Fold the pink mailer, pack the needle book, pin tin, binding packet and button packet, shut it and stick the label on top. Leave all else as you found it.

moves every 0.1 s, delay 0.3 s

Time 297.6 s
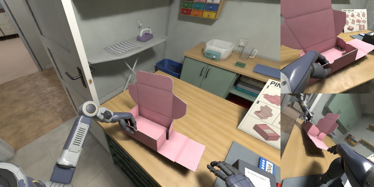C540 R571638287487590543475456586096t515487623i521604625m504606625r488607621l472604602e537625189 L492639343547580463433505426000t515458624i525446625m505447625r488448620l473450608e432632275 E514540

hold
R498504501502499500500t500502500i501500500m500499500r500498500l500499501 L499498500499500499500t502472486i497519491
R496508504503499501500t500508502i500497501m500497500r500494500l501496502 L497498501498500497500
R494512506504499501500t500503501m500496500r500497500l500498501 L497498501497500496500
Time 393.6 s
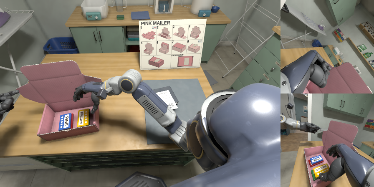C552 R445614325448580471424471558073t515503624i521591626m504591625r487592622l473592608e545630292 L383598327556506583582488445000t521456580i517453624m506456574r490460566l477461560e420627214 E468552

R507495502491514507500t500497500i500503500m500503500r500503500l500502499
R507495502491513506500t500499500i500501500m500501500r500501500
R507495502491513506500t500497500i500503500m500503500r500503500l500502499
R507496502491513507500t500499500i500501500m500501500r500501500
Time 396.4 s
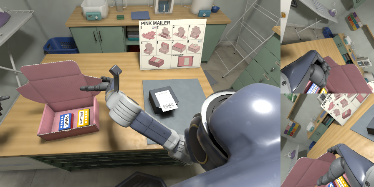C552 R456597338409522535541542581096t515487623i521601626m504606625r488607622l472603603e542632285 L379597320564521574575459448000t521456580i517453624m506456574r490460566l477461560e406619213 E468552

hold
R501500499 L502499500
hold
hold
hold
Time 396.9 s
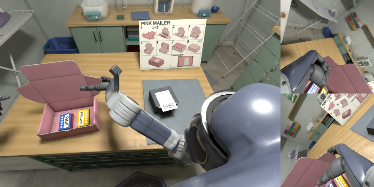C552 R456597338409522535541541581096t515488623i521601626m504606625r488607622l472605602e542632285 L379597320564521574575459448000t521456580i517453624m506456574r490460566l477461560e406619213 E468552

Rt507504502i501506498m500501500
R501500499t537527501i502516493m500509498r500504499
Rt558557487i504531483m500522495r498515494l498504497
Rt551582467i505537474m500536485r497523489l494509493
Rt512589453i504528477m500535480r496526484l491515487
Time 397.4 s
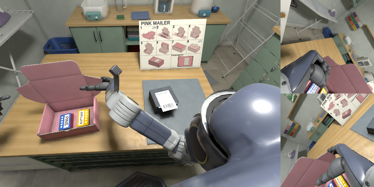C552 R456597338409522535541541581095t537501625i522609623m504612625r488609621l471605602e542632285 L380597320564521574574459448000t521456580i517453624m506456574r490460566l477461560e406619213 E468552

Rt484565461i503516484m500520486r496523482l491514486
Rt476535480i501506493m500509492r498514488
Rt487510495m500505495r499508492l497504495
Rt494503500i500501499
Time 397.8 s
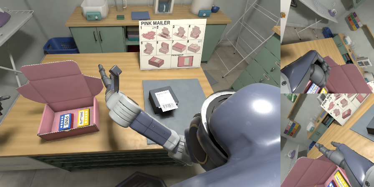C552 R456597338409522535541541581037t571592580i526640601m504648607r484637606l463619590e542632285 L380597320564521574575459448000t521456580i517453624m506456574r490460566l477461560e406619213 E468552

Rt497501500i500501499 Lt503498501i499495502m500500502
Rt498501499 Lt515485507i498464505m499499518r500501508l500500501
Rt499501499i500501498 Lt527470508i500432495m497467547r498489537l499500516
Lt531459502i506417475m497413540r495445553l492474541
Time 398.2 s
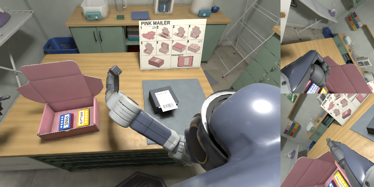C552 R456597338409522535541541581029t556603576i526642600m504653602r482645598l460623585e542632285 L380597320564521574575459448000t521456581i517452625m506456575r490460566l477461560e406619213 E468552

Lt523457490i511435466m499395508r493402527l484431534
Ri500501499 Lt511466482i510466475m501422481r495411499l482417507
Ri500501499 Lt501481486
Lt497491491m501491491l498477483
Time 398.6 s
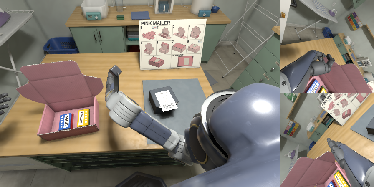C552 R456597338409522535541541581028t556604575i526640601m504653602r482645598l460623585e542632285 L380597320564521574574459448026t556416588i521370610m503380624r485410621l471438601e406619213 E468552

Ri500502498 Lt496498499r499492492l501495494
R502501500500498500500i501502497 L501500500499502500500t497499502i500499498
R502502500500495500500 L500501501499505500500t498500502
R503502500500492500500i500501499 L499502501500509501500
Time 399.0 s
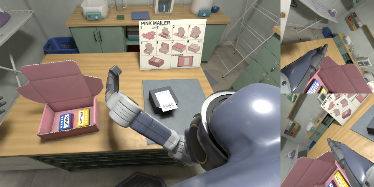C552 R456597338409522535541541581028t555604575i526641600m504653602r482645598l460623585e542632285 L380597320564521574575459448029t558396573i527357597m505347602r483359602l460379588e406619213 E468552

R504503500500489500500i500500499 L498503502501512501500i500500499
R504504500500487500500 L497504502500514500500t501500500i500500499
R504504501500487500500i500502497 L496504502500515500500
R505504501500486500500 L496504503500515500500t499500500i500499499
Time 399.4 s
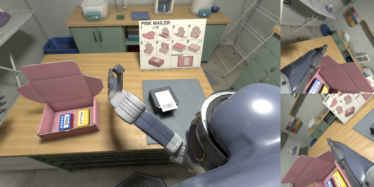C552 R457599338405522524531542585029t555604575i527642600m504653602r482645598l460623585e544633278 L379598321573522565567459439029t556396575i526359600m505346602r482355598l461379588e402616215 E468552

R505505501500486500500 L496504503500515500500t497499500i500499499
R504505500500486500500 L496504503500515501500i501496495
R504505500500485500500 L497504503500515501500t496498500e484477517
R505505500500485500500 L497504503500515500500t501500500
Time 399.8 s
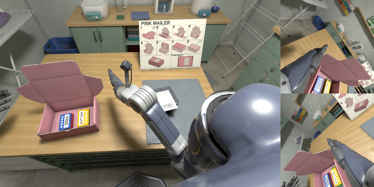C552 R458601338403522501510542590029t555604575i527643597m504653602r482645598l460623585e544634272 L377601321587521544549459423028t555396575i526360601m505346602r482355597l461379588e395609221 E468552

R504504500500486500500 L497505503500515500500
R504504500500486500500 L497504503500515501500
R504504501500486500500 L497504503500515501500t502501500
R500503500500488500500 L501503503500513500500t501500500
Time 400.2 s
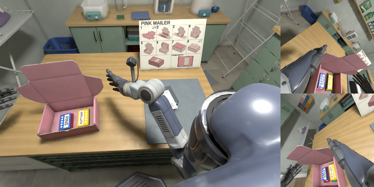C552 R459603337404522482492542591029t555604575i527644597m504653602r482645598l460623585e545634274 L376603322595521525532459415028t555396574i527359600m505346602r482355597l461379588e389598230 E468552

R495502499500491501500 L507502504499509500500
R492501498500495500500e506496513 L510501504499505501500t499500500
R491500498e505497511 L511500502500502501500t501500500
R493500498500500500500 L509500500t499499500
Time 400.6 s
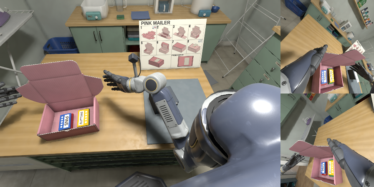C552 R458605336409522464475542587029t555604575i527644597m504653602r482645598l460623585e548633281 L377604323598521505514459410029t557396574i527359600m505346602r482355597l461379588e387585242 E468552

Lt499500500
R500499499
hold
L502499500
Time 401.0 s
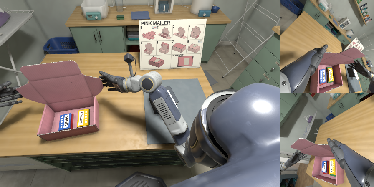C552 R456605336410522463474542587029t555604575i527644597m504653602r482645598l460623585e549632284 L379605324597522504513459410028t556396574i527359600m505346602r482355597l461379588e388587242 E468552

hold
Lt500499500
L502498498
hold
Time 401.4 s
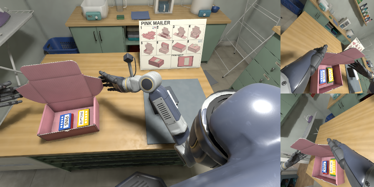C552 R456605336410522463475542587029t555604575i527644597m504653602r482645598l460623585e549632284 L379605324597522504513459410029t556397574i527359600m505346602r482355597l461379588e388587242 E468552

hold
hold
R500500498 L503500498
R500500496 L505499496
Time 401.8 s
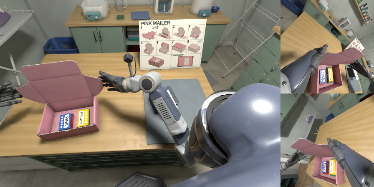C552 R456605336410522463475542587029t555604575i527644597m504653602r482645598l460623585e549632284 L380604324597522504513459410028t556396574i527359600m505346602r482355597l461379588e388588242 E468552

R499499493 L506499493
R498499491500501500500 L507499491500499500500
R498499490500502500500 L507499489500498500500
R498498490500503500500 L507498488500498500500i500497496
R498498490500503500500 L507498488500498500500
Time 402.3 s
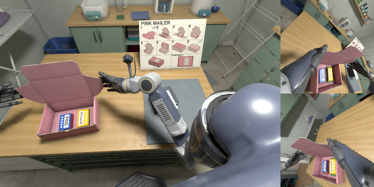C552 R455605334410522463475542587029t555604575i527644597m504653602r482645598l460623585e548632282 L381605322597522505514459410028t556396574i527359600m505346602r482355597l461379588e388592238 E468552

R498498489500503501500 L508498489500498500500i500497495
R497498490499504501500 L509497491500497499500i500497495
R496497491499505500500 L510496492500496499500i500497495e504512484
R496497491499504500500 L510496492499495500500i501498495
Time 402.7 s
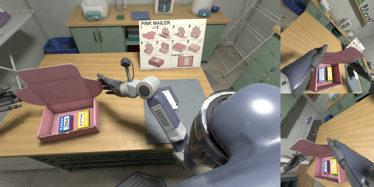C552 R454605331408522468479542588029t555604575i527644597m504653602r482645597l460623585e546633276 L384604317597522508517459411029t556396574i527358599m505346602r482355597l461379588e390599231 E468552

R497497492499504500500 L510496493499495500500
R498497493499503500500 L509497494499496499500i500499498
R498497495499502501500r501498502 L507497496i500500501
L504498498500499500500r501501501
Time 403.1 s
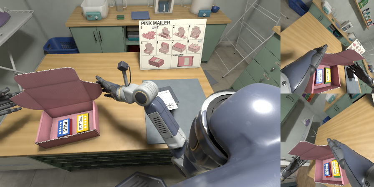C552 R452603327406522474485543589029t555604575i527644597m504653602r482646597l460623585e545634274 L387603314596522515523458412030t556396574i527356596m505346602r482355597l461379588e392604224 E468552

Ll500498497
hold
Ll500498496
Lr500501501l500497496
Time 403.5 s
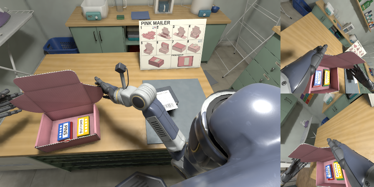C552 R451603326405521477488544589029t555604575i527644597m504653602r483644598l460623585e545634273 L389602313596522518526457414030t556396574i527356596m505346602r482355597l460379587e393606222 E468552

R501499499500502500500 L502498500500498500500l500497495
R500497500499504500500r500500501 L502496501499495499500l500497495
R499495501499506500500 L502495502498493499500l500497495
R499494502498508500500r499500501 L502494503498491500500l500497494
R499494502497509499500r500498502 L503494503498489500500l500497493
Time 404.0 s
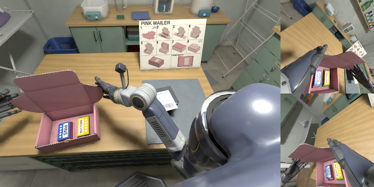C552 R451602326405521478490545589029t555604575i527644597m504653602r483644598l460623585e545634274 L389602313596521520528456414030t556396574i527356597m505346602r483355598l460378587e394607222 E468552

R498494502498509499500r500496504 L503493503498489499500l499497494
R498493503498509500500 L503493504498489499500l500499499
R497493503497510500500r499503496 L503494505498489499500l500502503
R497494504497510500500r499506493 L503494506498488499500l500502504
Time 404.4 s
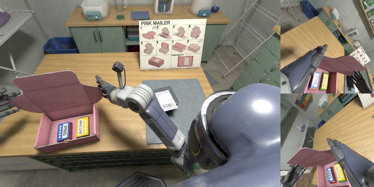C552 R450600328403522490501547588029t555604575i527644597m504653602r482643600l460623585e545633280 L389600315592521533540453421030t556396574i527356597m505346602r483356598l460375583e396610219 E468552

R497494504498509499500r499506492 L503494506498488500500r500499500l500502503
R497494504498509499500r500504494 L503493506498489500500l500501502
R496494504498510500500r500503496 L503493506497489499500
R496494504498509500500 L503494506497490499500r500501500
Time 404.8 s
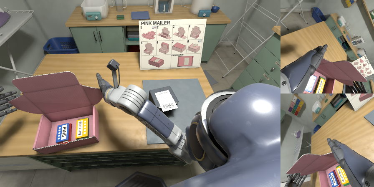C552 R448597330403523505516551584029t555604575i527644597m504653602r482642601l460623585e542631290 L390597319583522551554450432030t556396574i527356597m505346602r483355598l460376584e399613217 E468552

R497494503498508500500e488490521 L504494506498491499500e500499499
R497496501498505500500 L506496504499493499500e500500498
R496497499499502500500 L507497502500497500500
Rr500502496l501498503 Lr500502501
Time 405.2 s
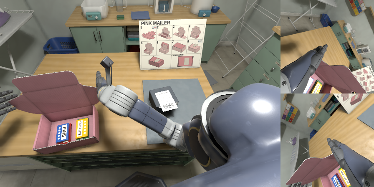C552 R446595332404524517527553580029t555604575i527644597m504653602r482643601l460624584e537627300 L390595322576523561562447443030t556396574i527356597m505346602r482354597l460377585e399613217 E468552

Rr500502496 Lr499501500
Rr500502496l501497504 Lr500502501
Rr500502496l501498503 Lr499501499
Rr500502496 L505499500r500502500
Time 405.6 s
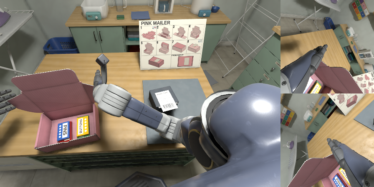C552 R445594333405525521531554578029t555604575i527644597m504653602r483644599l460625583e535626302 L390594323572524565566447447030t556396574i527356597m505346602r483355597l460377585e399613216 E468552

R499500497r499501495 L506499499r499500498
Rr499502495l501497504 L506500497500500499500r500500498
R500500497r499501497l501496504 L504500496r500501499l501502502
R501500497r500499502l500500499 L503499495r500502500l500500499
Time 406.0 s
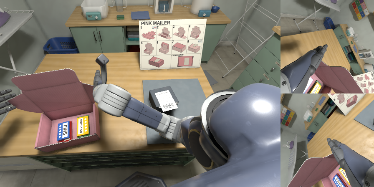C552 R445594333405525521531554578029t555604575i527644597m504653602r483645598l460624584e535626302 L391594323572524565565447446030t556396574i527356597m505346602r482355596l460377585e399614216 E468552

R501500497 L503499495l500500499
R501500496r501497504l499502498 L504499495
R501499496r500499502 L504499494r500500501
R501499496r500499502 L504499494r500501502
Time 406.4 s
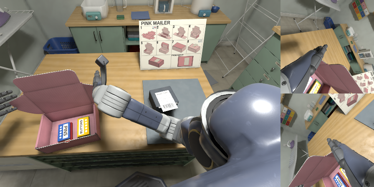C552 R445594332405524520530554578029t555604575i527644597m504653602r482646596l461622585e535626302 L392594321572523565565446447030t556396574i527356597m505346602r482356595l460378586e400615215 E468552

R501499495 L505499495r500501503
R501499494 L506499496
R500499494r500497504 L506499496r500502504
R499499495 L506500496
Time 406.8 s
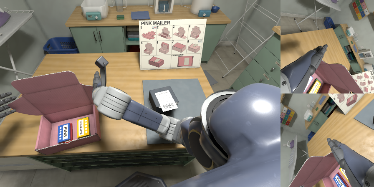C552 R445594330405524520531554578029t555604575i527644597m504653602r482647595l460623585e534626301 L393594319572523565566446447030t556396574i527356597m505346602r482353593l460378585e402616214 E468552

R499499494r500495506 L506500496r500503506
R498499493 L507499496r499504506
R498499493r500494507 L508499496
R498499493 L509500496r499508510
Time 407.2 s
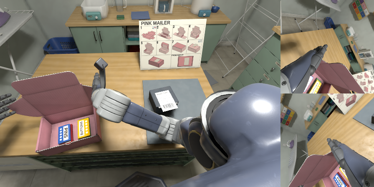C552 R445594328405525520531554578029t555604575i527644597m504653602r482648594l460623585e533626301 L394594317572524565566447447030t556396574i527356597m505346602r483351591l460378585e403617213 E468552

R497499493 L509500497
R496499493r499494507 L510499497r500507509
R496499494r499494507 L510499497r500508510
R497500494r499494506 L509500497
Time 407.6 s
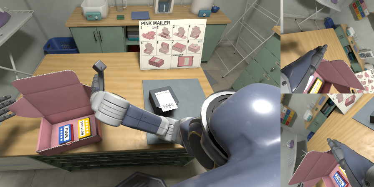C552 R445594326405525521531554578029t555604575i527644597m504653602r483647595l460623585e532626302 L395594315572524566566447447030t556396574i527356597m505346602r482352594l460378585e404618212 E468552

R497500494 L508500497r500507507
R498500494 L507499497r500505504
R498500495r500498502 L507499497r500503502
R498499495 L507499497r501500500
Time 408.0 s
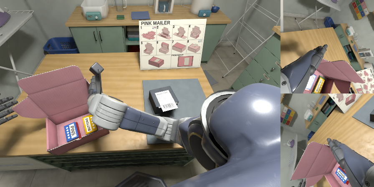C552 R443594323405525520531554578029t555604575i527644597m504653602r482642601l460623585e531626302 L398594314572524565566446447030t556396574i527356597m505346602r482358601l460378585e405619211 E468552

Rr500499502 Lr501500500
Rr500499501
Rr501500500 Lr501500500
hold
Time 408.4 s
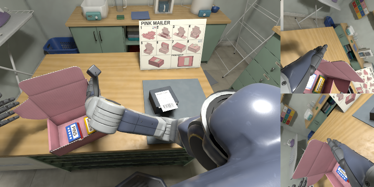C552 R442594322405524520531554578029t555604575i527644597m504653602r482643600l460623585e529626302 L400594313572523565565446447030t556396574i527356597m505346602r482358601l460378585e407620211 E468552

L502499500
Rr500500501 Lr501500500
Lr500499500
R502500498500497501500r500499501 L503499500500499500500r500499499
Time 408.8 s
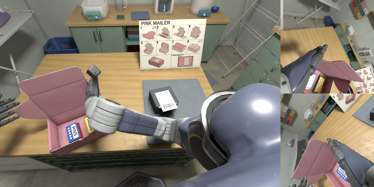C552 R442594322405524520530554578029t555604575i527644597m504653602r483644598l460623585e529626302 L400594313572523565565446447030t556396574i527356597m505346602r483357599l460378585e407620211 E468552

R503500496500492501500r500496503 L503499501500498500500
R504499495500490501500r500499500 L504500501500497500500r500500499
R504499495500489501500e514503495 L504500501500496500500r500501501
R504500496500489500500r500502496 L504500500500496500500
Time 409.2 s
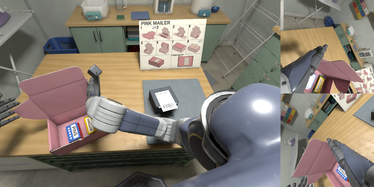C552 R442594321404524515526554580029t555604575i527644597m504653602r483643601l460623585e532627300 L400593313571523566566446448030t556396574i527356597m505346602r483355597l460378585e407620211 E468552

R505499497500489500500r500502496 L504500499500496500500r500502503
R504499497500490500500r499502495 L504500499500496500500
R504500497500490501500 L504500499500497500500r499503504
R503500498500493501500r500500497 L505501498500498499500r499503503
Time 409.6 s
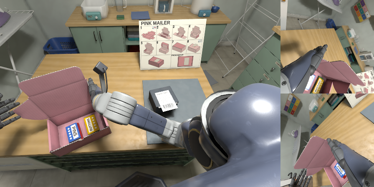C552 R444594319403524499512554583029t555604575i527644597m504653602r483643600l460623585e537628298 L401594313567524570569446452030t556396574i527356597m505346602r483354596l460378585e409621211 E468552

R502499499r500501497 L506500497
R500499499500499500500i500499501r500499500 L506500496500499499500
Rm501498502r500501500 L506500496r499503503
Rm501498503r500502500 L506500496r499503504
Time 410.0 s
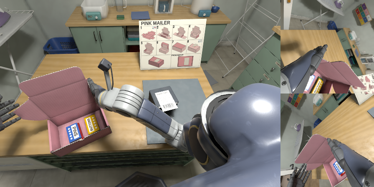C552 R445594318403524489504554584031t555604575i527644596m504655600r482645595l460623585e540629296 L402594313564524573571447455030t556396574i527356597m505346602r483354596l460378585e411623210 E468552

Ri500498502r500499503 L507500496
Rm501497504 L507500496
Ri501498503 L508500496
Ri501498503 L508500496r498504504e503501496
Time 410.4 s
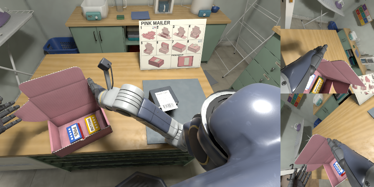C552 R445594318403524490504554584031t555604575i526645595m504655600r482647594l460623585e540629296 L403594311563524574572446456030t556396574i527356597m505346602r483354596l460378585e413624210 E468552

L508500497
L509499497r498504504
Rm500497504 L509499497
L507499498
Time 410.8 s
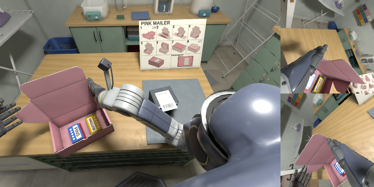C552 R445594318403524490505554584031t555604575i527644596m505655601r482645597l460623585e540629296 L405594309563524574572447456030t556396574i527356597m505346602r482355597l460378585e414624208 E468552

Rm500497503 Lr500503504
Rm500497503 L504500500
hold
Rm500496504 Lr501504504
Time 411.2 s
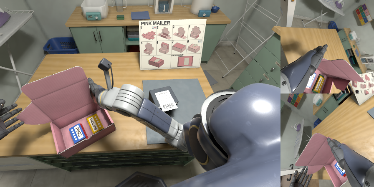C552 R445594318403524490505554584031t555604575i527644596m505654601r482645597l460623585e540629296 L407594309563524574572446456030t556396574i527356597m505346602r481355597l460378585e415625208 E468552

Ri500497503
Rm500496504
hold
Ri499497503 Lr501503504
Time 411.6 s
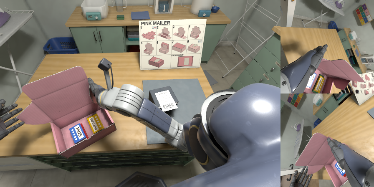C552 R445594318403524490505554584030t555604575i527644596m504653602r482645597l460623585e540629296 L407594309563524574572446456030t556396574i527356597m505346602r482356598l460378585e415625208 E468552

Rm500497504
L503500500r500503504
Ri500497503 L503501500r500503503
Ri500497503m500497503 L503502500
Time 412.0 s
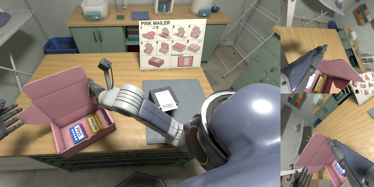C552 R445594318403524490505554584029t555604575i527643597m504653602r482645597l460623585e540629296 L407594309563524574572446456030t556396574i527356597m505346602r483355598l460378585e415625208 E468552

Ri500497503 L504502500
Ri500497504 L504502500
Rm500498502 L505501499
Ri500498503 L505501497r498502503
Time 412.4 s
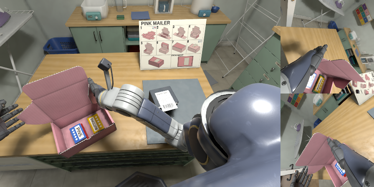C552 R445594318403524490505554584028t555604575i526642598m504652603r482645597l460623585e540629296 L407595308563524574572446456030t556396574i527356597m505346602r484356598l460378585e416625208 E468552

Ri501499502m500499501 L506502497
Ri501499501 L506502498500500499500r498502503
Ri500498502 L506501498r498502502
Ri500498502 L507500497r498502502
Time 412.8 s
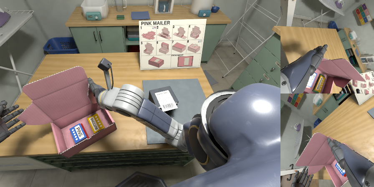C552 R445594318403524490504554584029t555604575i527643598m504652603r482645597l460623585e540629296 L408595308563524574572447456030t556396574i527356597m505346602r483355597l460378585e418626208 E468552

L507500497r497502502
R500500498i500500499m500501499 L506501498r498503503
Ri500500499m500502498
Ri500500498 L504500500r498504504l500501501
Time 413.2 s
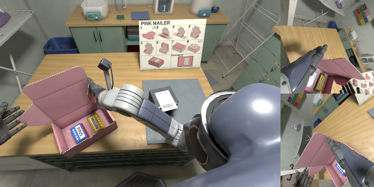C552 R445594318403524490504554584028t555604575i527642599m504652604r482645597l460623585e540629296 L410595306563524574572447456030t556396574i527356597m505346602r482354596l460378585e419627207 E468552

Ri500500498
Ri500500498
Ri500500497
Lr499502502l501501502
Ri500500497 L505501500501500499500
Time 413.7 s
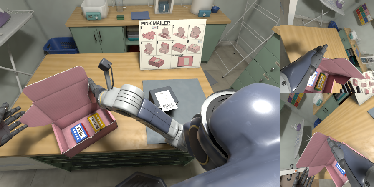C552 R445594318403524490504554584029t555604575i527642599m504653602r482645597l460623585e540629296 L410595306563524574572447456030t556396574i527356597m505346602r482356598l460378585e420627207 E468552

Ri500499498 L506501499501499499500r500502502l501500501
Ri501500499 L506501499500498499500
Ri501499501m500498502 L506501499500498499500r500501501l500499500
Rm500497503 L507501499500498499500l500501501
